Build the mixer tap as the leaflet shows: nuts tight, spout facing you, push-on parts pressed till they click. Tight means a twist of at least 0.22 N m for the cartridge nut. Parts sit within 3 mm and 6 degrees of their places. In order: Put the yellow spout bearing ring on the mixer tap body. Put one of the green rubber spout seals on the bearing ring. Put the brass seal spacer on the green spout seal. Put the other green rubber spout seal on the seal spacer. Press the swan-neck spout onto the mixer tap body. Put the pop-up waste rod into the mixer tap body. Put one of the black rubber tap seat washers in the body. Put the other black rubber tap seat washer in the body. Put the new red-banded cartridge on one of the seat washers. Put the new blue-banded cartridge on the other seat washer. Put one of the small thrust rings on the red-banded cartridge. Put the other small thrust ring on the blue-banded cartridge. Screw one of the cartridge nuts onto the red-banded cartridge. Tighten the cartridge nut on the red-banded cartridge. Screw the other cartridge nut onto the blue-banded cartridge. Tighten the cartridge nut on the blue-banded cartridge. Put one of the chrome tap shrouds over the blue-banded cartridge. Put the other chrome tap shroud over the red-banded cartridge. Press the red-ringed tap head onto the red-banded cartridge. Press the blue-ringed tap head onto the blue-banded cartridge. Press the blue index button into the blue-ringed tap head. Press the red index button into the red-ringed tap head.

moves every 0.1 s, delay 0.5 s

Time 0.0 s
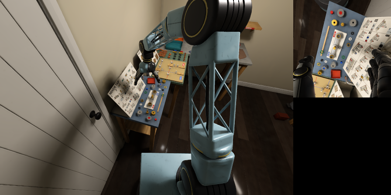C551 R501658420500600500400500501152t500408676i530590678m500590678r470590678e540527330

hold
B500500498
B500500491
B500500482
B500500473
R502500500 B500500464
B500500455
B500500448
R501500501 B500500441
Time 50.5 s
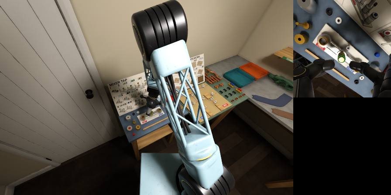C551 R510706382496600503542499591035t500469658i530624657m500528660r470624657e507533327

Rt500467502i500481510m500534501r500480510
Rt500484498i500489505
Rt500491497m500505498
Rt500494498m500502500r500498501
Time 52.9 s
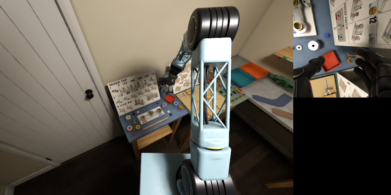C551 R541692441478597514458478588075t500444676i530543678m500543678r470542678e551541348

R480524514501489500500t500502499i500498500m500498500r500499500e492527517
R482521506501493501500t500507498i500495499m500495499r500495499
R486517501501496500500t500503500i500499500m500499500r500499500
R490514499501498500500t500502500
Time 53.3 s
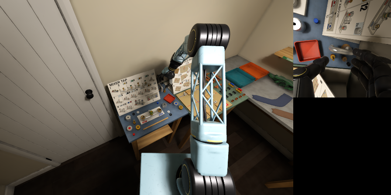C551 R537697456473596508436476573058t500454676i530536678m500536678r470537678e555557361

R493510499t500506499i500498500m500498500r500498500
R496506500500499500500t500502500i500502500m500502500r500501500
Ri500502500m500502500
R500500500500500500500
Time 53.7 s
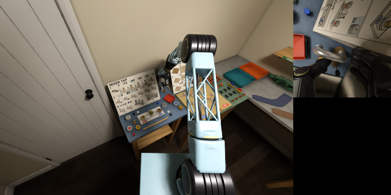C551 R530706460472596505427476564048t500461675i530532678m500532678r470533677e553567367

R501500499
R501502499t500501500i500498500m500498500r500499500
R500511499t500500501i500499500m500499500r500500501
R500519498t500504500i500498500m500498500r500498500
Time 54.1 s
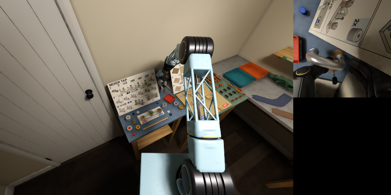C551 R528709460472596504426476563047t500464675i530534678m500534678r470534678e552568368

R500520498t500501500r500499500
R500514499t500501500
R500507499t500506499i500497500m500497500r500497500
R500503499t500501500i500499500m500499500r500499500
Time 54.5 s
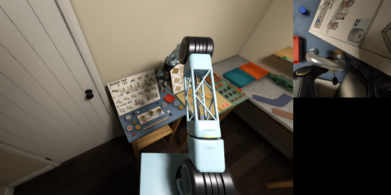C551 R528710459472596505426476563047t500464676i530533678m500534678r470534678e552569368

Rt500502500i500499500m500499500r500499500
Rt500499500
Rt500501500i500499500m500499500r500499500
Rt500504500i500495500m500495500r500495500
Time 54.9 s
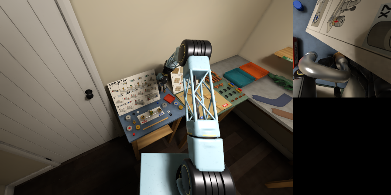C551 R528717459472596504426476563042t500466676i530532678m500532678r470533678e553573370

hold
Rt500504500i500495500m500496500r500495500
Rt500504500i500495500m500496500r500495500
Rt500504500i500495500m500496500r500495500
Rt500504500i500495500m500501500r500495500
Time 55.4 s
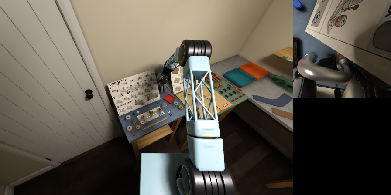C551 R528717459472596505426476563036t500469675i530528678m500528678r470529678e553573370

Rt500499500i500495500m500501500r500495500
Ri500495500r500495500
Ri500495500r500495500
Ri500495500r500495500
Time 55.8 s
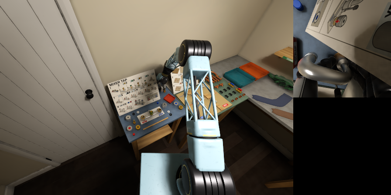C551 R528717459472596505426476563030t500473676i530523678m500526678r470524678e553573370

Ri500495500r500495500
Ri500495500r500495500
Ri500495500r500495500
Ri500495500r500495500
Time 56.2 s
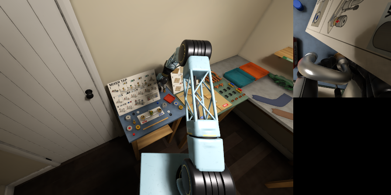C551 R528717459472596505426476563032t500472676i530517678m500527678r470518678e553573370

Ri500495500r500495500
Rt500504499i500499499m500497499r500499499
Rt500512496i500496497m500493498r500496497
R501501499t500499500i500499500m500497500r500498500
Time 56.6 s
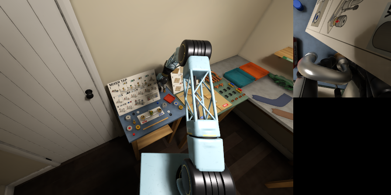C551 R528717459472596505426476563032t500472676i530511678m500527678r470512678e553573370

Rt500504499i500498500m500497499r500498500
R501500499t500511497i500495499m500492498r500495499
R501500498t500516495i500493497m500490497r500493497
R501500498t500511496i500496498m500491497r500495497
R501500498t500511496i500497499m500489497r500493497
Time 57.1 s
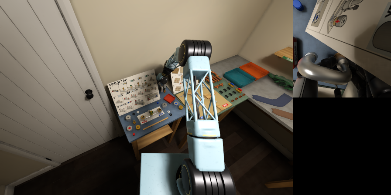C551 R528717458472596504426476563028t500474675i530506676m500526678r470507677e553573370

Rt500513495i500497499m500487496r500492497
Rt500514495i500497499m500486496r500491497
Rt500516494i500497499m500485496r500490496
hold
